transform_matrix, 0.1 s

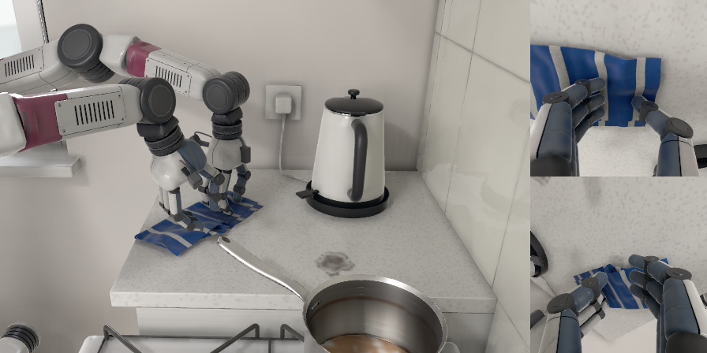R 713 -13 986, 30 22 -93, -76 -53 -37, 28, tips 0 -24 145, 23 22 147, 0 22 146, -23 22 147. L 746 137 929, -1 1 -100, 57 82 0, 35, tips 0 27 145, 23 -26 147, 0 -26 146, -23 -25 147. Camera 843 -807 1416, -2 91 -41, 100 2 0
right matrix: 0.572 -0.763 0.302 0.713 -0.820 -0.529 0.217 -0.013 -0.006 -0.372 -0.928 0.986; gripper: 0.028; thumb: 0.000 -0.024 0.145; index: 0.023 0.022 0.147; middle: 0.000 0.022 0.146; ring: -0.023 0.022 0.147
left matrix: -0.824 0.567 -0.007 0.746 0.567 0.824 0.010 0.137 0.012 0.004 -1.000 0.929; gripper: 0.035; thumb: 0.000 0.027 0.145; index: 0.023 -0.026 0.147; middle: 0.000 -0.026 0.146; ring: -0.023 -0.025 0.147

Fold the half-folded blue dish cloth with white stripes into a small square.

right matrix: 0.572 -0.763 0.301 0.713 -0.820 -0.529 0.218 -0.013 -0.007 -0.372 -0.928 0.986; thumb: 0.000 -0.025 0.145; middle: 0.000 0.022 0.147
left matrix: -0.823 0.567 -0.006 0.746 0.567 0.823 0.012 0.137 0.012 0.007 -1.000 0.926; gripper: 0.036; index: 0.023 -0.026 0.148
